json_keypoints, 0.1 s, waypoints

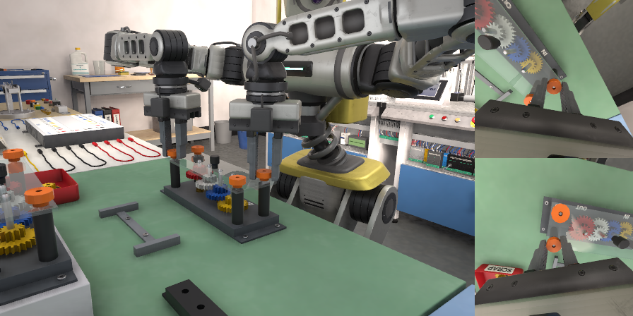R 355 -109 95, 0 0 -100, -22 97 0, 26. L 340 122 95, 1 0 -100, -50 87 0, 26. Base. Camera 817 516 285, -70 -67 -26, -69 72 0
{"right": {"points": [354.5, -108.7, 214.9, 359.7, -131.2, 94.9, 349.4, -86.2, 94.9]}, "left": {"points": [339.7, 121.7, 215.2, 328.8, 141.8, 95.2, 351.8, 101.9, 95.3]}, "base": [0.0, 0.0, 0.000]}

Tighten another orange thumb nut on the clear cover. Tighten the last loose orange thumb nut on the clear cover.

{"right": {"points": [354.6, -109.0, 215.4, 356.9, -118.4, 95.4, 352.5, -98.8, 95.4]}, "left": {"points": [339.2, 121.7, 216.1, 335.2, 130.5, 96.1, 345.0, 113.1, 96.1]}, "base": [0.0, 0.1, 0.000]}
